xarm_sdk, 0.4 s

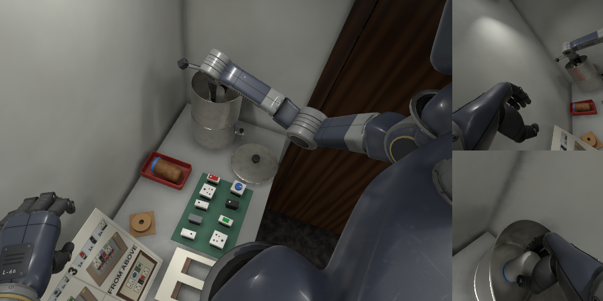R 650 -214 942, 0 0 -100, 61 -79 0, 44, tips 14 17 124, 21 74 125, 3 76 125, -12 69 121, -27 88 110. L 355 342 1184, 44 -25 -86, -74 43 -51, 43, tips 15 -18 124, 21 -76 125, 4 -76 125, -13 -77 122, -27 -79 110. Base. Camera 100 284 1638, 40 -43 -81, -64 -76 9
right.set_servo_cartesian([650.2, -213.8, 942.1, -179.9, 0.1, 37.9])
right.set_gripper_position(387)
right.move_thumb(14.1, 16.7, 124.1)
right.move_index(20.8, 74.4, 125.2)
right.move_middle(3.2, 76.4, 125.4)
right.move_ring(-12.4, 68.7, 121.3)
right.move_little(-27.2, 88.0, 109.6)
left.set_servo_cartesian([354.9, 342.1, 1183.7, -149.5, 0.1, -120.1])
left.set_gripper_position(382)
left.move_thumb(14.9, -17.7, 124.4)
left.move_index(20.7, -75.6, 125.3)
left.move_middle(4.3, -76.1, 125.4)
left.move_ring(-12.5, -77.1, 121.5)
left.move_little(-27.2, -79.3, 109.5)
base.move(0.0, 0.0, 0.0)

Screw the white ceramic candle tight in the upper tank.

right.set_servo_cartesian([651.5, -215.8, 941.4, -179.9, 0.1, 20.0])
right.set_gripper_position(256)
right.move_thumb(18.2, 54.0, 112.4)
right.move_index(20.0, 51.8, 119.2)
right.move_middle(4.0, 62.6, 121.9)
right.move_ring(-11.8, 64.5, 120.1)
right.move_little(-27.0, 88.2, 109.6)
left.set_servo_cartesian([355.0, 342.2, 1183.6, -149.5, 0.1, -120.2])
left.move_thumb(15.0, -17.8, 124.4)
left.move_index(20.7, -75.7, 125.3)
left.move_middle(4.3, -76.3, 125.5)
left.move_ring(-12.5, -76.9, 121.5)
left.move_little(-27.2, -79.1, 109.6)
